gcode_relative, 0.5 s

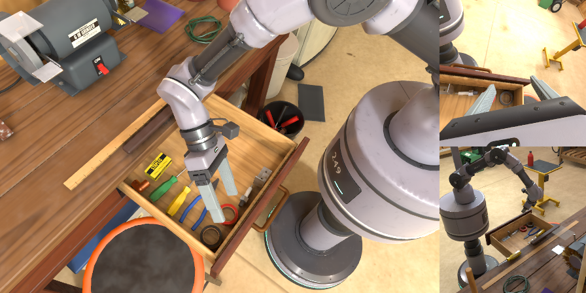R 465 55 202, -26 61 -75, 46 76 46, 85. Camera 540 282 823, -12 -51 -85, -99 15 5

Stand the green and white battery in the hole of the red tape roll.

G91 G1 X-0.1 Y-32.5 Z-10.7 A-16.8 B-6.7 C21.9 S78.7
